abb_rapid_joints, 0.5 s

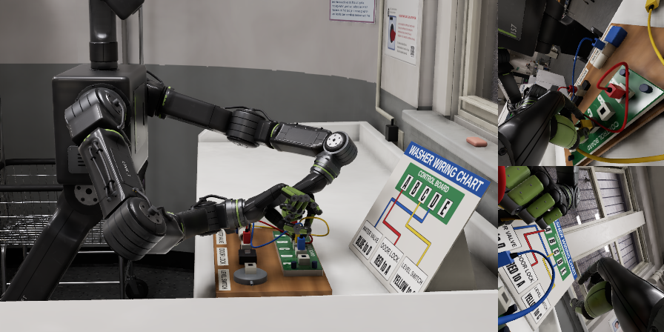R joints 35 56 -77 127 -57 -77 72, 488 -225 1004, 86 -36 -36, 49 37 79, 17, tips 15 24 125, 16 69 126, 6 44 74, -10 40 66, -22 39 60. L joints 72 1 -73 47 108 -98 -138, 471 -61 924, 3 -42 -91, 100 7 0, 3, tips 15 -34 124, 16 -59 126, 7 -44 66, -10 -43 58, -22 -41 53. Torso joints 457. Base. Camera 376 -1820 1478, -1 98 -22, 100 1 0
T_ROB_R: MoveAbsJ [35.2,55.9,-77.0,126.5,-57.3,-76.5,71.7], vmax, fine, tool0;
T_ROB_R: g_MoveTo 17.3;
T_ROB_R: Set_thumb [15.3,24.2,124.5];
T_ROB_R: Set_index [15.6,68.9,125.6];
T_ROB_R: Set_middle [6.0,44.1,74.4];
T_ROB_R: Set_ring [-9.8,40.4,65.8];
T_ROB_R: Set_little [-21.6,38.9,59.7];
T_ROB_L: MoveAbsJ [71.7,0.9,-72.8,47.2,108.0,-98.4,-137.8], vmax, fine, tool0;
T_ROB_L: g_MoveTo 2.9;
T_ROB_L: Set_thumb [14.8,-33.9,123.9];
T_ROB_L: Set_index [16.3,-59.3,125.6];
T_ROB_L: Set_middle [6.7,-44.3,65.6];
T_ROB_L: Set_ring [-10.3,-42.7,57.9];
T_ROB_L: Set_little [-21.6,-40.9,52.7];
Set_torso [457.0];
Set_base [0.0,0.0,0.0];

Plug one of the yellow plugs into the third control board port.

T_ROB_R: Set_thumb [15.2,24.4,124.5];
T_ROB_R: Set_index [15.4,69.6,125.5];
T_ROB_R: Set_middle [5.9,44.1,74.2];
T_ROB_R: Set_ring [-9.8,40.5,65.8];
T_ROB_R: Set_little [-21.4,38.9,59.7];
T_ROB_L: MoveAbsJ [74.8,2.8,-72.8,51.1,111.2,-99.6,-134.0], vmax, fine, tool0;
T_ROB_L: g_MoveTo 19.6;
T_ROB_L: Set_thumb [15.0,-22.3,124.4];
T_ROB_L: Set_index [14.3,-71.0,125.3];
T_ROB_L: Set_middle [6.0,-43.5,74.7];
T_ROB_L: Set_ring [-10.3,-40.9,64.9];
T_ROB_L: Set_little [-21.0,-39.2,59.2];
Set_base [0.1,0.0,0.0];
